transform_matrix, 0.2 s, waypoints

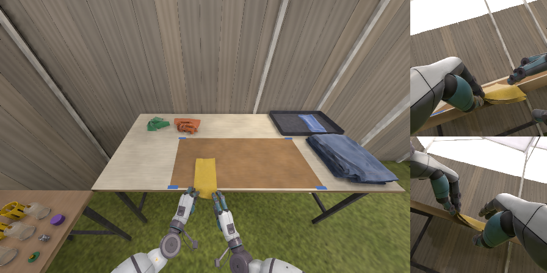R 419 -56 767, 81 36 -47, 50 0 86, 63, tips 20 44 154, 30 125 155, 5 130 155. L 465 49 813, 74 -34 -58, -62 0 -79, 0, tips 18 -48 153, 30 -62 155, 6 -64 154. Base. Head 0 42. Camera 118 0 1551, 74 0 -67, 0 -100 0
right matrix: -0.310 0.502 0.807 0.419 0.934 0.002 0.357 -0.056 0.177 0.865 -0.470 0.767; gripper: 0.063; thumb: 0.020 0.044 0.154; index: 0.030 0.125 0.155; middle: 0.005 0.130 0.155
left matrix: -0.270 -0.616 0.740 0.465 -0.940 0.003 -0.341 0.049 0.208 -0.788 -0.579 0.813; gripper: 0.000; thumb: 0.018 -0.048 0.153; index: 0.030 -0.062 0.155; middle: 0.006 -0.064 0.154
base: 0.000 0.000 0.000
head: -0.001 0.732

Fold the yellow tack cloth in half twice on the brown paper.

right gripper: 0.060; thumb: 0.021 0.048 0.153; index: 0.030 0.124 0.155; middle: 0.006 0.130 0.155
left thumb: 0.024 -0.075 0.143; index: 0.029 -0.044 0.147; middle: 0.007 -0.057 0.151
head: -0.001 0.731
